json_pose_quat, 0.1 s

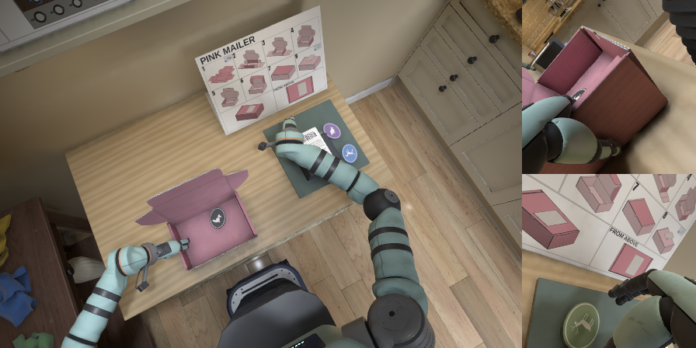R 589 -309 950, 0 0 -100, 79 -61 0, 81, tips 13 -10 103, 18 88 105, 3 89 105. L 417 169 887, 0 -3 -100, -1 100 -3, 5, tips 12 -45 103, 17 -63 105, 4 -64 104. Base. Camera 262 -54 1940, 24 -12 -96, -45 -89 0
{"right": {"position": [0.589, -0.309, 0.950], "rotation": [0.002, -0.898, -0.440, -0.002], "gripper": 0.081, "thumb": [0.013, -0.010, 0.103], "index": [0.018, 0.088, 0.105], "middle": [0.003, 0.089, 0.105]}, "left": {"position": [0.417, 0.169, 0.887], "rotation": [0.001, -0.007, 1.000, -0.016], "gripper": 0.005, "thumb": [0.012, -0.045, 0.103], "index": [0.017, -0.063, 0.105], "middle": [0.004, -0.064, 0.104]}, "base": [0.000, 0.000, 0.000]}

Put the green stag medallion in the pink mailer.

{"right": {"position": [0.598, -0.319, 0.934], "rotation": [0.000, -0.908, -0.418, -0.003], "gripper": 0.080, "middle": [0.004, 0.089, 0.105]}, "left": {"position": [0.417, 0.169, 0.882], "rotation": [0.001, -0.007, 1.000, -0.017], "gripper": 0.000, "thumb": [0.014, -0.056, 0.098], "index": [0.018, -0.059, 0.104], "middle": [0.004, -0.063, 0.105]}}
